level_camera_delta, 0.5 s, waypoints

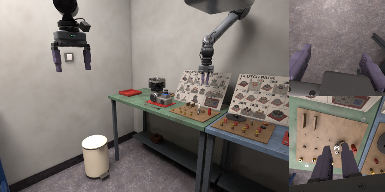R 429 192 1090, 0 100 0, 90 0 -44, 20. L -258 41 578, 0 100 0, 70 0 71, 94. Base. Camera 403, 0 25 97, 100 1 0

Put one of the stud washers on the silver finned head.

R533554487501393500500 L500500500
